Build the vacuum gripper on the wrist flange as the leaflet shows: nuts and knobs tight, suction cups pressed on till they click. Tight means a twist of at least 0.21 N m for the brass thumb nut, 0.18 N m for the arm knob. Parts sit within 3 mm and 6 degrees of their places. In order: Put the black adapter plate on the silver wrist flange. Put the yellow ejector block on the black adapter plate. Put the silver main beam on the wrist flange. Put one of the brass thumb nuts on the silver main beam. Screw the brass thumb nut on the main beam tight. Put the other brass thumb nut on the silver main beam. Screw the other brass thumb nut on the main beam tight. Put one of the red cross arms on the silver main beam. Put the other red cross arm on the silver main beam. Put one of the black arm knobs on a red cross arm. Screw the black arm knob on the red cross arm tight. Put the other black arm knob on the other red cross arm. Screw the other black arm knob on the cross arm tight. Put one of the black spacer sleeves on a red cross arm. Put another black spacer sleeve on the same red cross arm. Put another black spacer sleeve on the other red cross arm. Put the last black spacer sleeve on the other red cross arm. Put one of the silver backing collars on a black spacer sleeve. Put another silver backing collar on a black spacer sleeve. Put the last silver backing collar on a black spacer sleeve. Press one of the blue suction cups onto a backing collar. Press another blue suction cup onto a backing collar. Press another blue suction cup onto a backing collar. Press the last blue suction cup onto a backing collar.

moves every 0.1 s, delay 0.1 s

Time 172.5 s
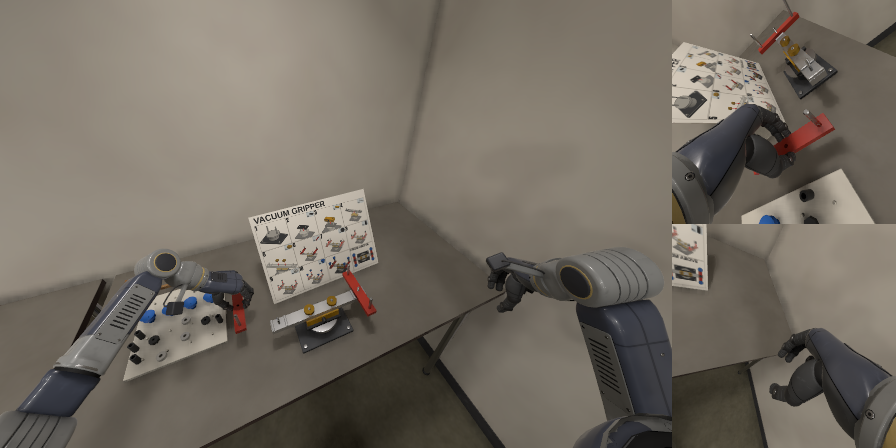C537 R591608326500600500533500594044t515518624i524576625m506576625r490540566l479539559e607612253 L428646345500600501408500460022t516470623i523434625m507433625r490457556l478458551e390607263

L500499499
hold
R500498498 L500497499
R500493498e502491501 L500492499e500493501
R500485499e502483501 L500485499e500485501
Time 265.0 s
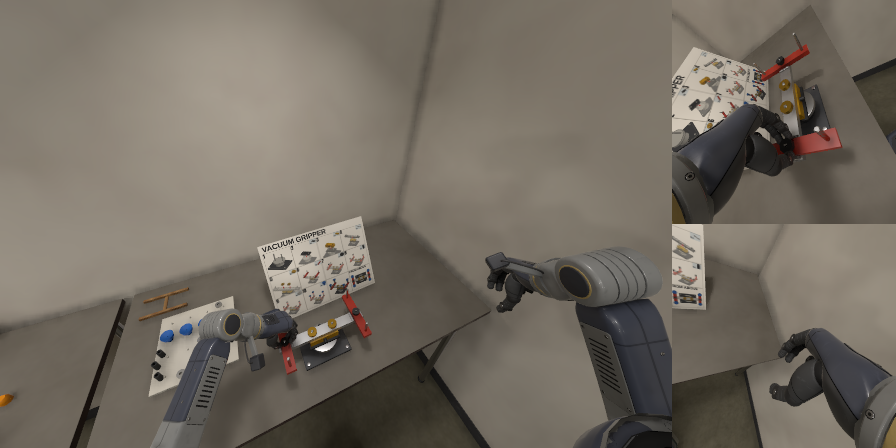C537 R591608327500600500533500594044t515518624i524576625m506576625r490540566l478539559e607612253 L461670330500600500423500436016t514468623i524436624m506437624r490460563l479460557e431636242

L501499500501512500500l500500498
L501499500500527500500r500500497l500500498
L500499500500537500500t505465482m501515493l500500498e457482536
L501499500500539499500r500499497l500499498
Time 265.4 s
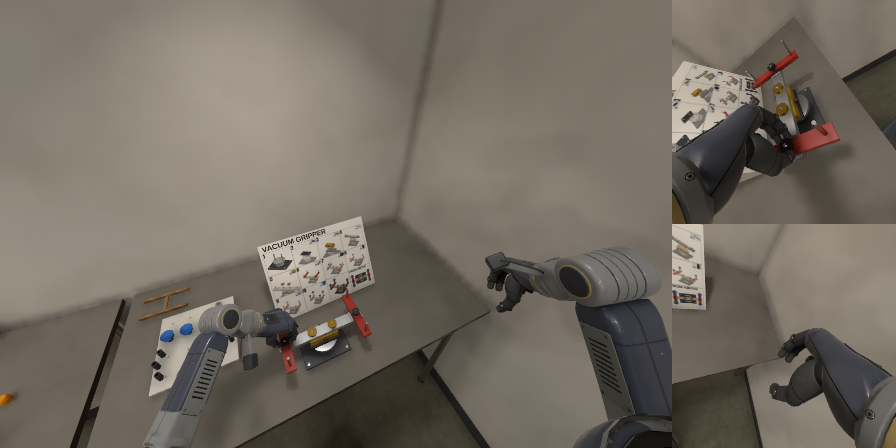C537 R591608327500600500533500594044t515518624i524576625m506576625r490540566l478539559e607612253 L461670330499600500412499452015t516467623i522436624m504438624r490460560l479460555e425634247

L501499499500539499500
L502498497500539500500t495467483i499520493m501512494l500499498
L502498496500528500500t491468483i499521492m501510495r499499498
L502498495500513500500t488469484m501508496
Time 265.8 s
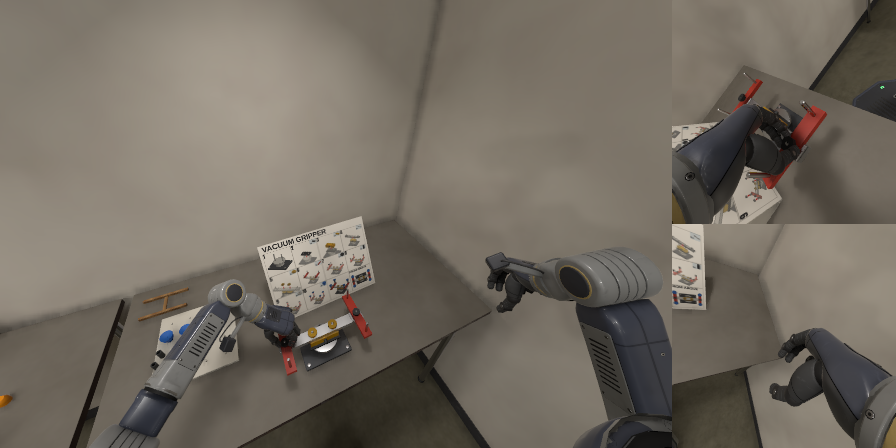C537 R591608326500600500533500594044t515518624i524576625m506576625r490540566l478539559e607612252 L461670330500600501400500508011t527465622i522434624m505443622r490459558l479459552e413625263

Lt485468483m501506496r500499499
hold
Lt488470485i499519493m500505497r500499500
Lt493487496i500509498m500503499
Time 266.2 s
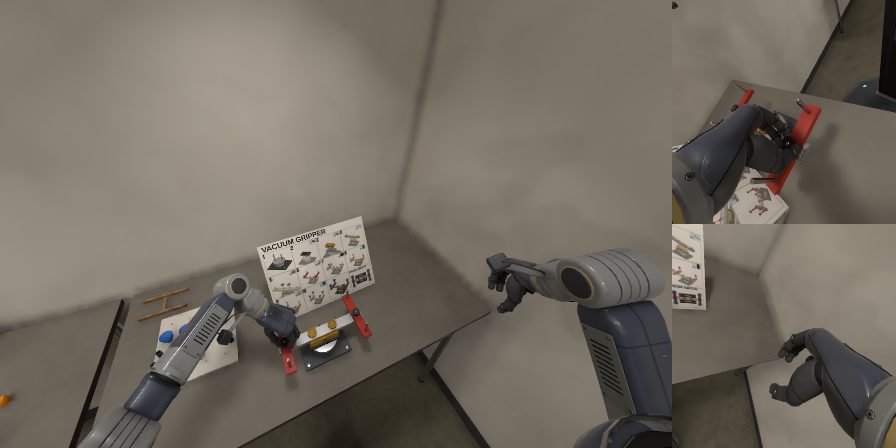C537 R591608326500600500533500594044t515518624i524576625m506576625r490540566l478539559e607612251 L461670330500600501402500518010t528465622i522435624m505444622r490458556l478459551e412623266

Lt500501500i499500500m501500500r500501500
Lt500502500i499498500m501498500r500501500
Lt499502500i500497500m500497500
Lt498503500i500496500m500496500
Lt494510501i500492501m500489501r500501502l500501502
